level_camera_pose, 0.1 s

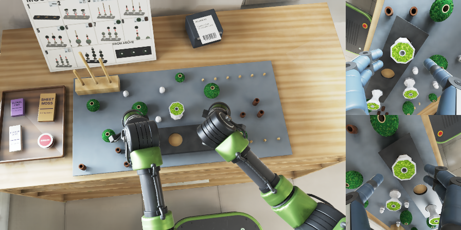R 125 965 287, -1 100 0, -32 0 -95, 74, tips 0 -46 145, 12 45 146, -12 45 147. L -113 964 265, 0 100 0, -47 0 88, 75, tips 0 47 145, 12 -45 146, -12 -46 146. Camera 1082, -1 94 33, 100 1 0
R531741322499600500468500405074t500500500i500500500m500500500 L472741316500600500453500588075t500500500i500500500m500500500

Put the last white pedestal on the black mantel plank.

R536735325494600502461500408051t500512500i500489500m500489500 L478737322500600500444500583076i500499500
